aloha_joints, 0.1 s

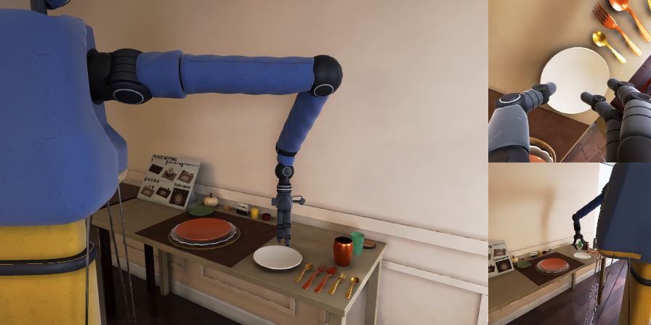R joints 59 96 -98 107 -61 -5 -73, 317 -743 95, -17 2 -99, -98 13 17, 68, tips 0 -35 177, 15 79 179, -15 32 178. Torso joints 870. Base. Camera -981 -546 676, 98 -3 -21, -3 -100 0
[1.030, 1.673, -1.718, 1.864, -1.059, -0.093, -1.282, 0.45, 0.000, -0.035, 0.177, 0.015, 0.079, 0.179, -0.015, 0.032, 0.178, 0.870, 0.000, 0.000, 0.000]

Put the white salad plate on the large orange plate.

[1.024, 1.677, -1.718, 1.859, -1.059, -0.091, -1.319, 0.42, 0.000, -0.034, 0.176, 0.015, 0.069, 0.178, -0.015, 0.032, 0.178, 0.870, 0.000, 0.000, 0.000]
